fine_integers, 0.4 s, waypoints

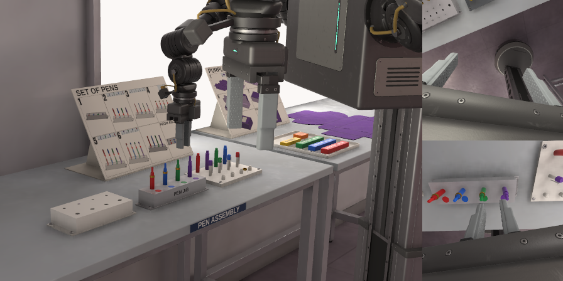R 289 -501 1009, 0 0 -100, -71 -71 0, 24. L 436 415 1270, 0 0 -100, 0 -100 0, 110. Base. Camera 730 1197 1465, -29 -93 -25, -96 29 3
28903,-50101,100921,-29012,12046,-66,2443,43556,41458,127005,31410,3,-20,11000,0,0,0

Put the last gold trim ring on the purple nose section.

15926,-57740,100602,-29388,11161,9,2443,43444,41370,127086,31418,4,3,11000,13,-3,-2
